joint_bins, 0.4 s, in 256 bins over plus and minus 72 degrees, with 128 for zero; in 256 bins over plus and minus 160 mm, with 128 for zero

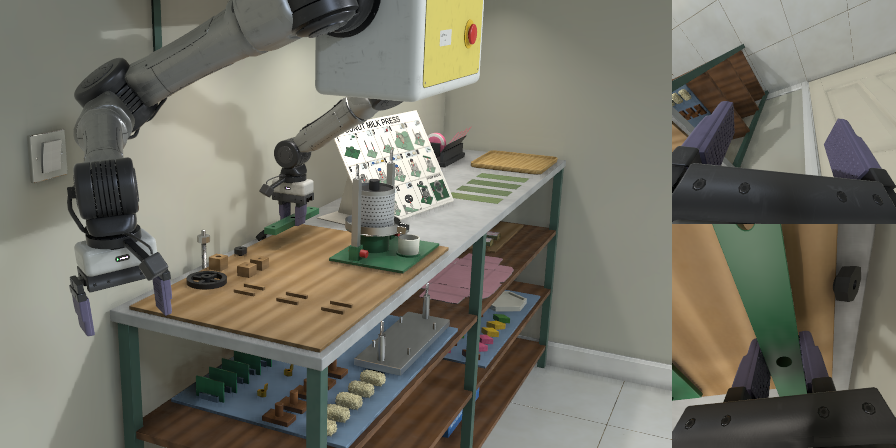R joints 42 44 -72 45 77 -55 -91, 502 -503 60, 0 0 -100, 100 1 0, 32. L joints 65 3 119 121 121 83 15, 168 517 228, -4 -8 -100, 53 84 -9, 94. Torso joints 631. Base. Camera -572 1347 668, 44 -85 -28, -89 -46 2

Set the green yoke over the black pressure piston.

127 134 128 139 126 126 134 59 128 128 128 128 128 128 128 255 128 128 128 128
